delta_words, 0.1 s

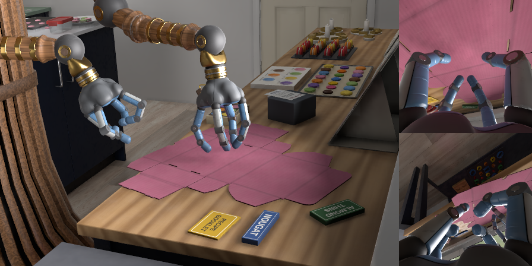R -228 539 1481, 47 87 -10, 87 -48 -11, 14, tips 0 0 179, 35 0 132, 0 34 132, -34 0 132. L 51 561 1459, 13 96 -23, 28 19 94, 64, tips 0 64 180, 59 0 179, 0 -20 179, -19 0 179. Base. Camera 1411, -2 34 94, 100 5 0

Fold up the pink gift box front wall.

R right 7 down 18 away 35 tipaway 1 cw 5 tipright 3 close 1i500500500m500500500r500500500 L right 10 down 5 tipaway 0 close 1t500500500i500501500m500500500r500500500 B500500500
